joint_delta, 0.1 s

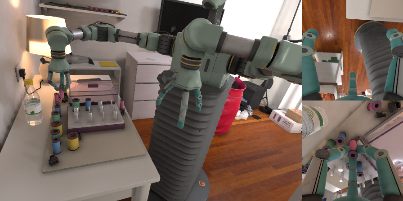R joints 94 66 -97 80 -121 105 -8, 498 -507 152, 1 0 -100, -98 21 -1, 16, tips 0 -16 146, 14 8 146, -14 8 146. L joints 106 28 -90 108 -112 113 -47, 443 93 268, 0 0 -100, 0 -100 0, 142, tips 0 82 147, 71 -41 147, -71 -41 147. Torso joints 330. Base. Camera 950 280 553, -77 -46 -45, -56 81 14

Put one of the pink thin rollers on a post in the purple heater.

R540498506593482559566485t500513494i484491490m515491492 B500500500
